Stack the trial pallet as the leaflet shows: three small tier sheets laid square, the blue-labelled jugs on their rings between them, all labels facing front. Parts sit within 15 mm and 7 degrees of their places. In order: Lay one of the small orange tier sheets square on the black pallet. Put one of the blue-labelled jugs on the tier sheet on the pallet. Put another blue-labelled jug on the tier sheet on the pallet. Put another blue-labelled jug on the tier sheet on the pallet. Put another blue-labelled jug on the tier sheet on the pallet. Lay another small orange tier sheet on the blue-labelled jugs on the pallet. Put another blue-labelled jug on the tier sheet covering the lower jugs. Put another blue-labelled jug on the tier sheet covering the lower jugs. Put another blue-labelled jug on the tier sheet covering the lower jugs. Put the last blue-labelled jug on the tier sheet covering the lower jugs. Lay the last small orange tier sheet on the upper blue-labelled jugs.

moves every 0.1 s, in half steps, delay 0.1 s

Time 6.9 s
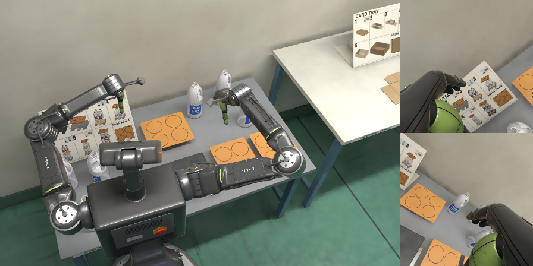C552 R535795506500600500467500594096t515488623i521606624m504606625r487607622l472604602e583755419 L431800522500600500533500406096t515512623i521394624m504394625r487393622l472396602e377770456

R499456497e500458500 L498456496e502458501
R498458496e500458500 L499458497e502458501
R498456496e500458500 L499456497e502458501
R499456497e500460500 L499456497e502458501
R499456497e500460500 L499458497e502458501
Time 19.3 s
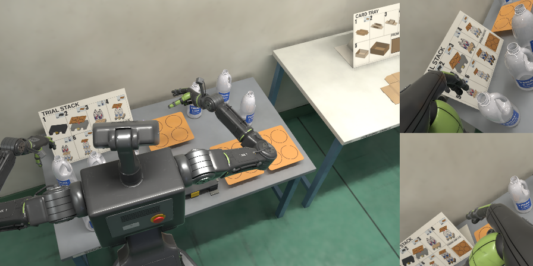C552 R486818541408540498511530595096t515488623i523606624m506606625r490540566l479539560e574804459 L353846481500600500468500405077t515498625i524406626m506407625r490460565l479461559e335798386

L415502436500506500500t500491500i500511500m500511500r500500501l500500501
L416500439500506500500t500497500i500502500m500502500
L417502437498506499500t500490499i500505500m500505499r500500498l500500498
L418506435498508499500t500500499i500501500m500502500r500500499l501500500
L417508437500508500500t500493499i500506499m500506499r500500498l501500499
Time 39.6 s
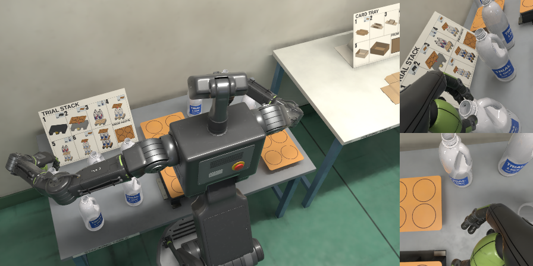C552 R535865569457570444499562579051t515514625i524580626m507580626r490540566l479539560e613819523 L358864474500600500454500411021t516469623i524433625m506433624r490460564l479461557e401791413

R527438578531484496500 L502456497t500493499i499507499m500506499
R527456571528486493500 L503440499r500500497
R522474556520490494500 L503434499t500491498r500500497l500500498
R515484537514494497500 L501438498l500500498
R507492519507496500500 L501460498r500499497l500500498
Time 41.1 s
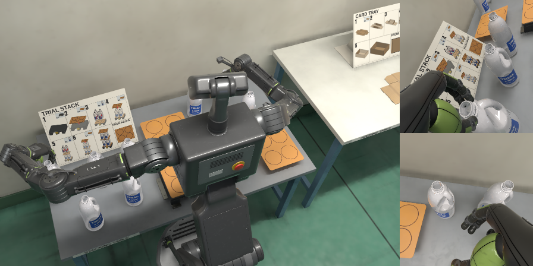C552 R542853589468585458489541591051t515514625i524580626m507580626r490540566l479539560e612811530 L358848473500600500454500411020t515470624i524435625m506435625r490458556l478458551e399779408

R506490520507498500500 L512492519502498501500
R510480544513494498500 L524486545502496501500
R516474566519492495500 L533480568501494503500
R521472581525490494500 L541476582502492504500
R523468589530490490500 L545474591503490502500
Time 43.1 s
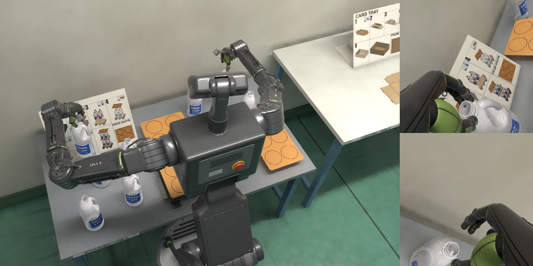C552 R551851636500600500479500598051t515514625i524580626m507580626r490540566l479539560e592802544 L382838522496600502471501404020t515470624i524435625m506435625r490457556l478458551e399793428

hold
hold
L501496498
hold
R504512498 L514494504503498499500
R504540498 L535490512506494499500
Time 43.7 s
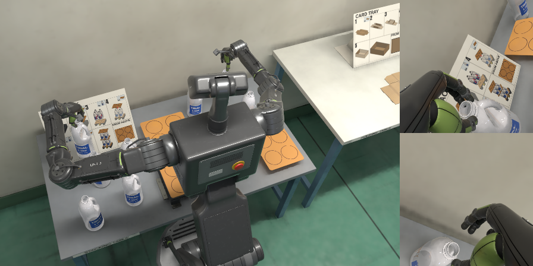C552 R551851636500600500479500598051t515514625i524580626m507580626r490540566l479539560e591802544 L382838522496600502471501404020t515470624i524435625m506435625r490457556l478458551e399793428

R504554498t500504499i499498499m499498499 L558488520508490498500
R504546498t501510499i499496500m499496499r500500499l500500499 L578486529511488497500
R501530498t500512500i500489500m500489500r501500500l500501500 L592484533511486497500
R501518498t500503500i500499500m500499500 L598480535511486497500
R501508498t500506499i500496499m500496499r500500499l500500499 L606482535511486497500
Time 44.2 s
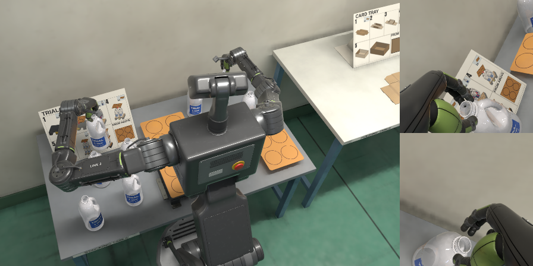C552 R551863636500600499479501598035t515523624i524573626m506573625r490540566l479539559e588805543 L400835529498599510481509402020t515470624i524435625m506435625r490457556l478458551e399794426

R502502497t500507500i500491500m500492500r499500500l500499500 L611488533509488496500t501488497i499506498m500505498
Rt500510500i500489500m500489500 L611494529506490499500t501486496i499507498m500506498
R502498497i500489501m500489501r500500501l500500501 L612500524503490499500
Rt500498500i500499500m500498500 L612504517498488499500t501484495i499509497m500508497
Rt500506498i499498499m500498499l501501500 L612510513494488499500
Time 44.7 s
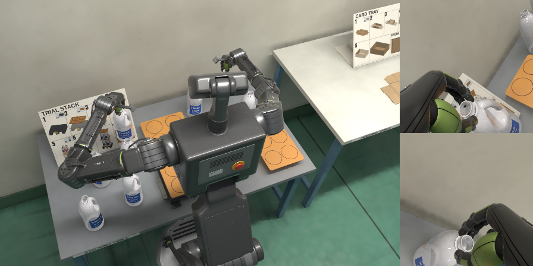C552 R551863636500600500479500598021t515529625i524564626m506565626r490540566l478539560e588806543 L430833537498599515492515401020t515469624i524435625m506435625r490457556l478458551e403803434

R502494497t501514495i499496497m500496497r500500497l501500497 L611512507493488500500
R502486497t502519494i499493498m500494497 L609516499491488499500
R500468496i499493498m500493497r500500497l501500497 L601516492489488498500
R500448493i499492498m500491496r500500497l501500497 L596514489489488498500
R501436494t500514496r500500497 L580512488491490499500
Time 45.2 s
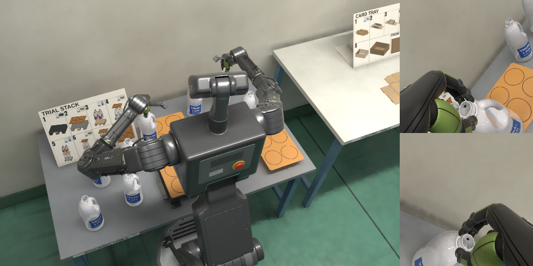C552 R552860635500600500479500598018t516532623i524564625m506566625r490540563l479539557e590805543 L458838538498600507503507400019t515469624i524436625m506435625r490457556l478458551e413816452

R501434498l500500498e515474509 L558508489494492499500
R500448500m499491497r500500497l500500498e508476510 L535504493e519508526
R499474497 L514500497t502490497i499505499m499506498e506498513
Rt501516495i499494498r500501497l500501498
hold
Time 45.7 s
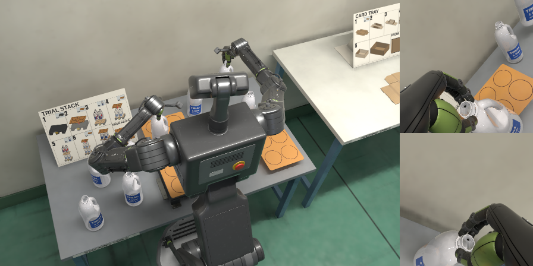C552 R552848635500600500479500598018t515531624i524563625m506565625r490540559l479539553e594801544 L470839536498600503508503400019t515470624i524436625m506435625r490457556l478458551e421821460

hold
hold
Rt500515495r500501499l500501499
R498494496 L498498496
L496498495
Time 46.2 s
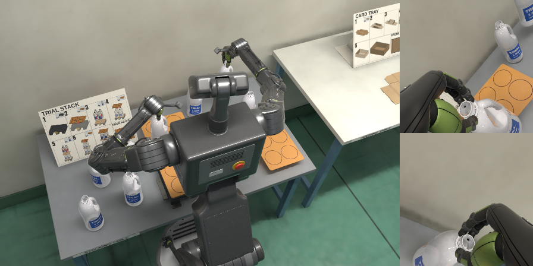C552 R552848635500600499479500598018t515531624i524563625m505566625r490541557l479541552e594801544 L469839536498600503508503400020t516470624i524436625m505435625r490457556l478458551e421821460

Rr499501499l500501499
L499498497
hold
R497496493 L504498498499500502500
R493494477503498499500 L514500497
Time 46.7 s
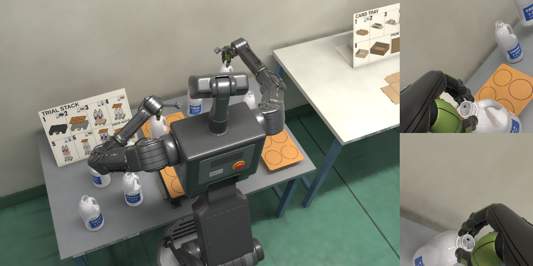C552 R552848635500600500479500598018t515531624i524563625m505566625r490542556l478542551e594801544 L469840536498600503508503400020t516470624i524436625m505435625r490457556l478458551e421821460

R489492458503494499500 L524500499498500499500
R481492436500492500500 L530500497
R471492421500492500500 L527500498
R466490413500492500500 L515500498t500489497
R461488410500492500500 L504498498
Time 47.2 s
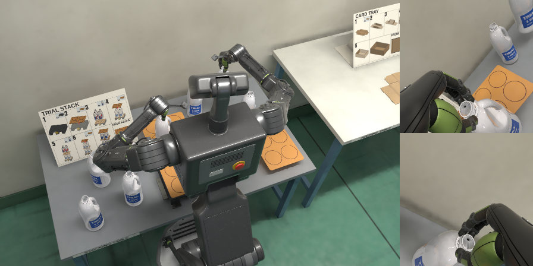C552 R546847621500600501473499596018t515531624i524563625m505566625r490542556l478542551e602805539 L475840536498600502508502400019t516470624i524436625m505435625r490457556l478458551e425822463

R458486408500492500500
R457486405500490500500
R455486409499490502500
R451486411497488501500
R439488416498486499500
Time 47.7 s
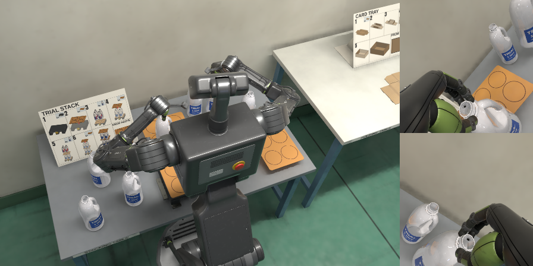C552 R535844597499600502466498594018t515531624i524563625m505566625r490542556l478542551e609809534 L475840536498600502508502400019t515470624i524436625m505435625r490457556l478458551e425822464

R431488422500486500500
R425492428500484500500e464512508
R425492430500484500500
R435490434500486500500
R446490439502488501500
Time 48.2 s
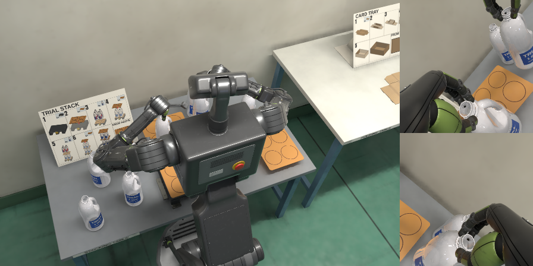C552 R517842577499600502453498588018t515532624i524562625m505566625r490542556l478542551e602812535 L475840536498600502508502400019t515470624i524436625m505435625r490457556l478458551e425822464

R461490453502490501500
R473494467
R487496483
hold
hold
